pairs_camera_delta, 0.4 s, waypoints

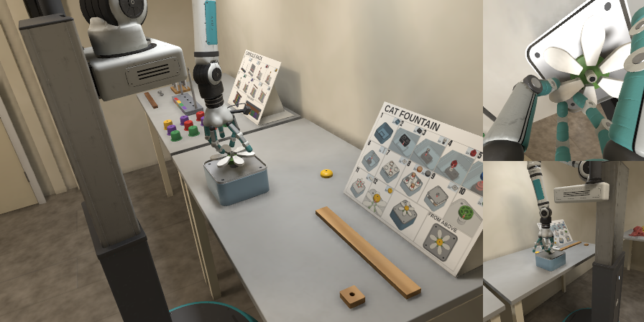R -55 -52 1317, 19 85 49, -87 38 -31, 30, tips 0 -22 149, 112 -36 130, 14 19 149, -15 17 148, -86 -28 147. Base. Camera 686, -14 -88 -45

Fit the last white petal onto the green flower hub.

position x=+1 y=+2 z=+1 rotation rx=-1.8 ry=-0.7 rz=+1.8 grip=-15 thumb thumb_x=+0 thumb_y=+3 thumb_z=-1 index index_x=+0 index_y=+0 index_z=+0 middle middle_x=+0 middle_y=-2 middle_z=-1 ring ring_x=+2 ring_y=-5 ring_z=-2 little little_x=+0 little_y=+0 little_z=-1 | base forward=+0 left=+0 turn_left=+0.0
